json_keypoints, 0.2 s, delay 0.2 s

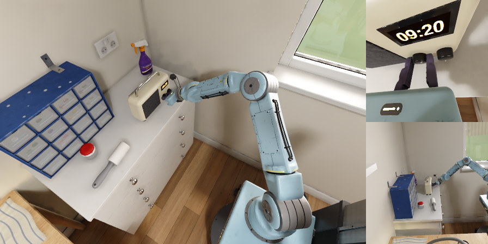R 726 -291 878, 87 5 -50, 2 -100 -7, 27. Base. Camera 265 270 1607, 32 -50 -81, -85 -52 -2
{"arm": {"points": [622.3, -297.7, 937.9, 725.7, -268.0, 879.8, 726.6, -314.7, 876.4]}, "base": [0.0, 0.0, 0.000]}

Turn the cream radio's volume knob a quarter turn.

{"arm": {"points": [622.5, -307.2, 933.2, 725.8, -270.6, 880.1, 726.6, -311.5, 870.1]}}
